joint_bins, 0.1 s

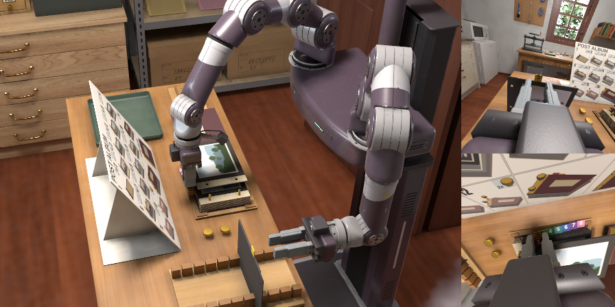R joints -26 50 16 76 0 38 29, 490 22 934, 0 0 -100, -6 -100 0, 18. L joints 63 30 67 89 -67 -92 -5, 393 390 1018, 100 -6 -1, -6 -100 1, 28. Torso joints 788. Base. Camera 842 1343 2129, -26 -73 -63, -95 32 2

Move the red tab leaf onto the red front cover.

133 124 130 133 128 125 123 27 128 128 128 128 128 128 128 76 128 128 128 128
